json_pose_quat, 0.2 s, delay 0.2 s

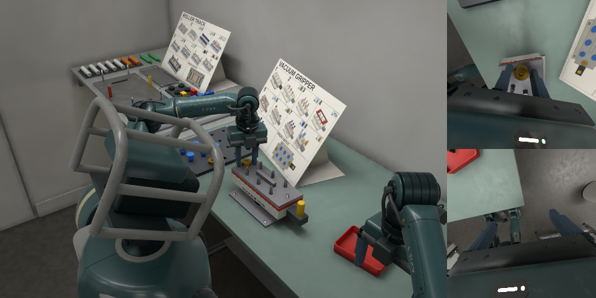R 375 -282 200, 0 0 -100, 0 -100 0, 110. L 492 288 97, 0 0 -100, 92 -39 0, 38. Base. Camera -160 -534 821, 48 69 -54, 82 -57 -1
{"right": {"position": [0.375, -0.282, 0.200], "rotation": [0.000, -1.000, 0.000, 0.000], "gripper": 0.110}, "left": {"position": [0.492, 0.288, 0.097], "rotation": [0.000, 0.834, 0.552, 0.002], "gripper": 0.038}, "base": [0.000, 0.000, 0.000]}

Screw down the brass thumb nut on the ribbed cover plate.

{"left": {"rotation": [0.004, 0.511, 0.859, 0.001]}}
